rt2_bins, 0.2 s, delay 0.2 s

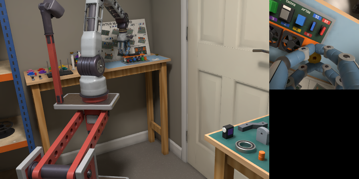R 793 -99 923, 0 -1 -100, -88 48 -1, 0, tips 19 -4 146, 18 7 146, -18 4 145, -18 -3 144. Base. Camera -1072 -509 1272, 93 18 -32, 17 -98 -6

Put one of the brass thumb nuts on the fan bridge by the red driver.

0 128 128 125 128 128 128 255 128 128 128 128 128 128 128 128 128 128 128 128 128 128 128
